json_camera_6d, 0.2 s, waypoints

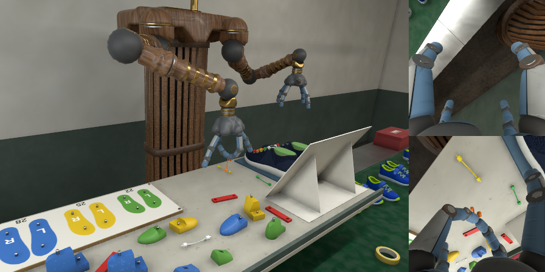R 101 91 1215, 4 97 25, 65 16 -74, 0, tips 0 -8 163, 131 0 168, 0 9 163, -131 0 169. L 544 -205 1824, -5 95 31, -79 15 -60, 195, tips 0 110 179, 110 0 179, 0 -110 179, -110 0 179. Base. Camera 557, 4 -95 -31
{"right": {"position": [0.101, 0.091, 1.215], "rotation": [0.757, -0.186, 0.626, 0.652, 0.164, -0.740], "gripper": 0.000, "thumb": [0.000, -0.008, 0.163], "index": [0.131, 0.000, 0.168], "middle": [0.000, 0.009, 0.163], "ring": [-0.131, 0.000, 0.169]}, "left": {"position": [0.544, -0.205, 1.824], "rotation": [0.617, 0.269, -0.739, -0.785, 0.154, -0.600], "gripper": 0.195, "thumb": [0.000, 0.110, 0.179], "index": [0.110, 0.000, 0.179], "middle": [0.000, -0.110, 0.179], "ring": [-0.110, 0.000, 0.179]}, "base": [0.000, 0.000, 0.000]}

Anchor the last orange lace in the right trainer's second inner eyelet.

{"right": {"position": [0.127, 0.064, 1.251], "rotation": [0.552, -0.248, 0.796, 0.828, 0.054, -0.557], "gripper": 0.000, "thumb": [0.000, -0.006, 0.161], "index": [0.131, 0.000, 0.168], "middle": [0.000, 0.005, 0.160], "ring": [-0.131, 0.000, 0.169]}, "left": {"position": [0.544, -0.205, 1.824], "rotation": [0.617, 0.269, -0.739, -0.785, 0.154, -0.600], "gripper": 0.195, "thumb": [0.000, 0.110, 0.179], "index": [0.110, 0.000, 0.179], "middle": [0.000, -0.110, 0.179], "ring": [-0.110, 0.000, 0.179]}, "base": [0.000, 0.000, 0.000]}
